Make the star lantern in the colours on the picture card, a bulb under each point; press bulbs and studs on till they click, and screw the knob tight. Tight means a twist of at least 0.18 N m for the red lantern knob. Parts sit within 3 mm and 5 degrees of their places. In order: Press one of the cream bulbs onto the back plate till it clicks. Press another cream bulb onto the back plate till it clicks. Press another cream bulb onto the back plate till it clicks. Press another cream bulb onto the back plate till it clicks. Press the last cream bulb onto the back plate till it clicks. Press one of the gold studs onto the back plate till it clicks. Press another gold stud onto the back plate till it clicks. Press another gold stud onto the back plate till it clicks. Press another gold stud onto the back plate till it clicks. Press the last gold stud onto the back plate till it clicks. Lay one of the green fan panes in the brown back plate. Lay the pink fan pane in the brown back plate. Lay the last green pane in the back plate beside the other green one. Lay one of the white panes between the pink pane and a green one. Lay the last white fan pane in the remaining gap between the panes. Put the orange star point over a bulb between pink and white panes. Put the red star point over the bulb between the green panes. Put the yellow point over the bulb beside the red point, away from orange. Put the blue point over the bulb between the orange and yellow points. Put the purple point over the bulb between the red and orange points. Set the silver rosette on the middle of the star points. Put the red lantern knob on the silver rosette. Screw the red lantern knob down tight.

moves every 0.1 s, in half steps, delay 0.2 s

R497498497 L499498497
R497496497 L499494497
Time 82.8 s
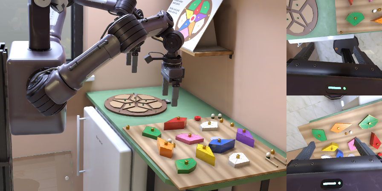C519 R529631628500600500478500598110e489560564 L492623702500600500522500402110e417550716

R499486497e502488505 L497484497e505486498
R499470497e503472503 L497470497e506470500
R497458497e503462503 L497458497e507460498
R497452497e500458506 L497450497e507456494
R497448497e497458508 L499448497e505454493
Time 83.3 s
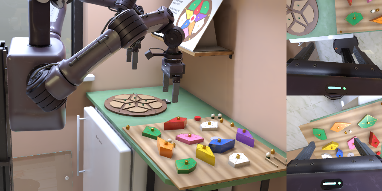C519 R529627628500600500478500598110e489557565 L492618702500600500522500402110e417546716

R497454497e500460506 L499454497e506458496
R499460497e502462505 L497460497e507460498
R499458497e502462505 L497458497e507460498
R499458497e500462504 L499458497e507460498
R497460497e500462504 L499460497e507460498
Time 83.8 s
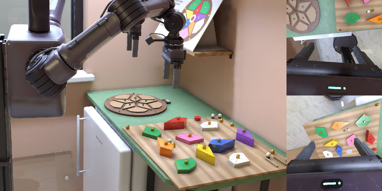C519 R529614628500600500478500598110e488544565 L492606702500600500522500402110e417534715

R497460497e502462505 L497460497e507460498
R497458497e502462505 L497458497e507458498
R497458497e502462505 L497458497e507458498
R499464497e503464503 L497462497e506460500
R499472497e506466502 L499470497e509464503
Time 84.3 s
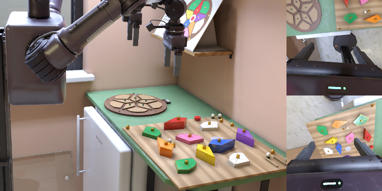C519 R529602628500600500478500598110e488533565 L492594702500600500522500402110e417523715

R497486497e506482502 L499484497e509480503
R497496497
hold
hold
L497496497
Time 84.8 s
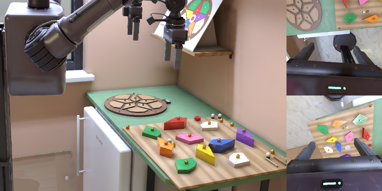C519 R529598628500600500478500598110e489526564 L492589702500600500522500402110e417516716

hold
L491498490
L480498480
L470496465
L463496450
L457498444
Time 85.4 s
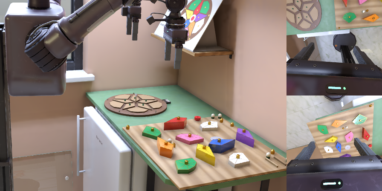C519 R529598628500600500478500598110e489526564 L491589700500600500522500402110e415516716

L455500443
L460500451
L468500465
L480498480
hold
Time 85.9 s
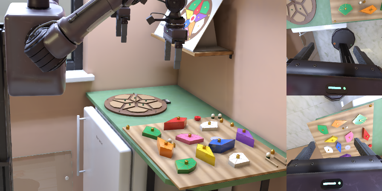C519 R529597628500600500478500598110e489526565 L480589687500600500522500402110e410517718

hold
hold
hold
L498498495
L496496492
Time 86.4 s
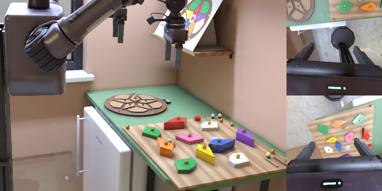C519 R529598628500600500478500598110e489526565 L478589685500600500522500402110e409517719

hold
hold
hold
B500500502
B502501508
B504503517
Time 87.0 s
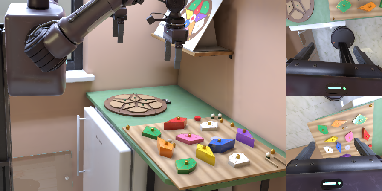C519 R529597628500600500478500598110e489526565 L478589684500600500522500402110e409517718

B506504527
B508505535
B510507543
B511508550
B513509557
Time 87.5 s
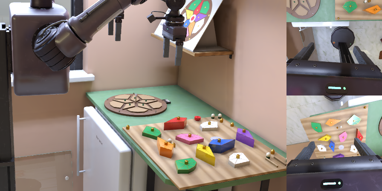C519 R529598643500600500469500595110e494526574 L473589693500600500531500405110e403517721

L494498498 B514510563
B515510568
B516511572
B517512576
B517513578
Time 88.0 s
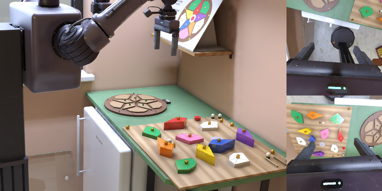C519 R524598680500600500447500585110e506526603 L457589715500600500553500415110e383517725

B517513579
R497498497 B517513579
B517512578
B517512576
B516511573
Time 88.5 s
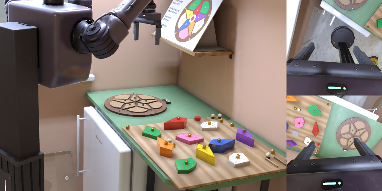C519 R504598723500600499424500565110e511526644 L430589737500600500576500435110e357517724

B515511569
B514510564
B513509559
B511508552
B510507545
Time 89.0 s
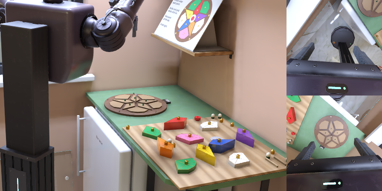C519 R477598755500600500409500542110e504526681 L402589748500600500591500458110e334517715

B508506537
B507504528
B505502519
B502501511
hold
